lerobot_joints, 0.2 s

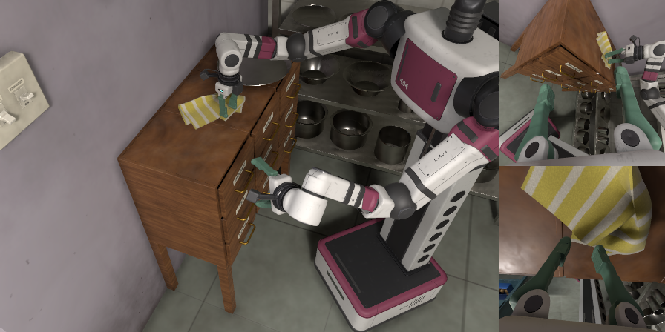R joints 34 46 68 -141 103 49, 493 -400 933, 7 -6 -100, -82 -57 -2, 37. L joints 40 2 88 61 -89 30, 549 -4 1007, 15 -87 -47, -12 -49 87, 100. Torso joints 797. Camera 813 621 1818, -24 -63 -74, -92 38 -3
{"right_j1.pos": 34.1, "right_j2.pos": 46.2, "right_j3.pos": 68.1, "right_j4.pos": -140.9, "right_j5.pos": 102.9, "right_j6.pos": 48.6, "right_grip.pos": 37, "left_j1.pos": 39.7, "left_j2.pos": 2.0, "left_j3.pos": 87.7, "left_j4.pos": 60.6, "left_j5.pos": -89.2, "left_j6.pos": 30.1, "left_grip.pos": 100, "t1.pos": 797.5}

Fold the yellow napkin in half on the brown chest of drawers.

{"right_j1.pos": 38.0, "right_j2.pos": 45.4, "right_j3.pos": 58.0, "right_j4.pos": -138.3, "right_j5.pos": 105.3, "right_j6.pos": 44.0, "right_grip.pos": 37, "left_j1.pos": 39.7, "left_j2.pos": 2.0, "left_j3.pos": 87.7, "left_j4.pos": 60.7, "left_j5.pos": -89.2, "left_j6.pos": 30.1, "left_grip.pos": 100, "t1.pos": 797.5}
